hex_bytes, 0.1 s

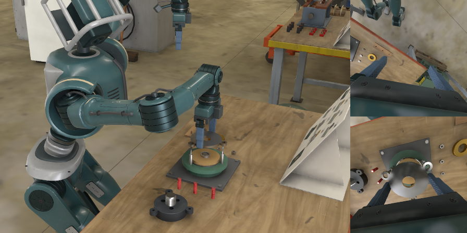R 112 698 1290, 0 100 0, 41 0 91, 98. L 25 528 1747, 0 100 0, 4 0 100, 110. Base. Camera 822, 1 44 90, 100 -2 0

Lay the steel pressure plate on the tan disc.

7F680280F800800800336800800800800800800000800800800
